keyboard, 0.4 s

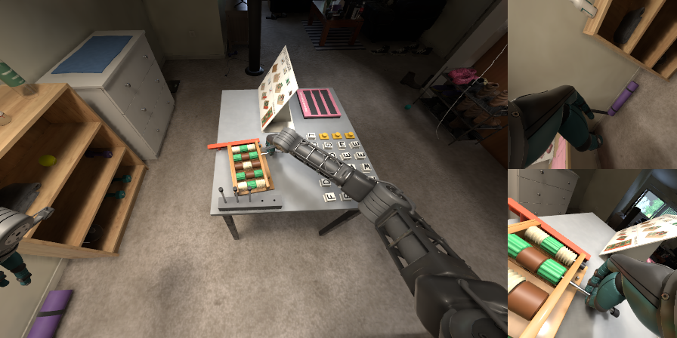R 82 659 522, -1 100 0, -19 0 98, 4, tips 15 37 124, 24 55 125, 7 56 125, -10 42 56. L -604 510 -9, 2 87 -49, 100 2 7, 21, tips 15 -21 124, 15 -72 125, 7 -44 74, -10 -41 66. Base. Head -20 57. Camera 695, 0 84 54, 100 0 0

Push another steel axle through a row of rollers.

R> a10 r1 s2 x4 L> x1
